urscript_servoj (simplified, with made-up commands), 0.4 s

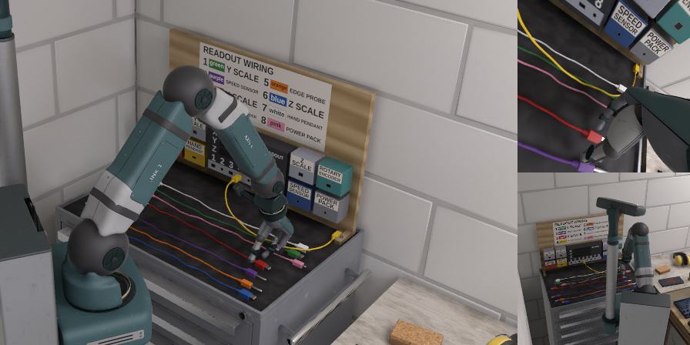R joints -16 31 114 17 4, 511 152 19, -34 -5 -94, 92 21 -34, 28, tips 15 -2 124, 20 41 116, 5 40 64. Torso joints 732. Base. Camera -255 -1235 1118, 41 78 -48, 90 -43 6
servoj([-0.2877, 0.5484, 1.9973, 0.3008, 0.0770])
rq_move(182)
set_thumb([0.015, -0.002, 0.124])
set_index([0.020, 0.041, 0.116])
set_middle([0.005, 0.040, 0.064])
set_torso([0.732])
set_base([0.000, 0.000, 0.0000])

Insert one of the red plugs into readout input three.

servoj([-0.2859, 0.5682, 1.9970, 0.2810, 0.0753])
rq_move(181)
set_index([0.020, 0.041, 0.115])
set_base([0.000, 0.000, 0.0005])
